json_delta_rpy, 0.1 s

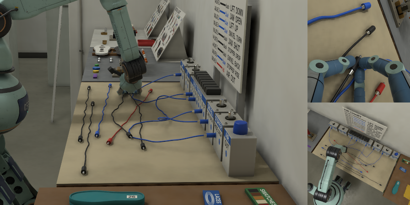R 438 316 799, -6 82 -56, 84 35 41, 9, tips 0 -15 145, 8 4 143, -11 8 145. Base. Camera 401 -1763 1344, 7 96 -28, 100 -6 2

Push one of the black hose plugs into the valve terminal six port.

{"arm": {"position": {"x": 0.2, "y": -0.5, "z": -1.0}, "grip": 0.00}}
